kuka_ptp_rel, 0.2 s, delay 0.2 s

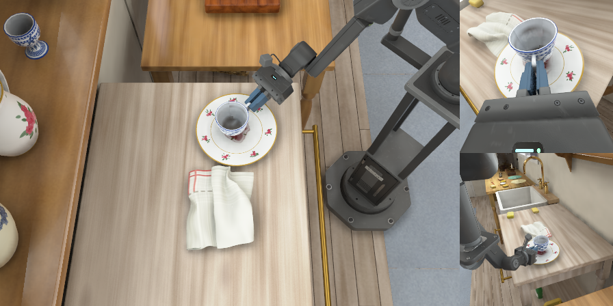R joints 47 44 115 -51 -57 -163, 439 -336 64, 94 -5 -33, -6 -100 0, 6. Camera 862 46 1039, -27 -30 -92, -72 70 -2

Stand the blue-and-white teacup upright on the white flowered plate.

PTP_REL {A1 -0.02, A2 0.51, A3 0.25, A4 0.38, A5 -0.47, A6 -0.69}
GRIP(0.0)
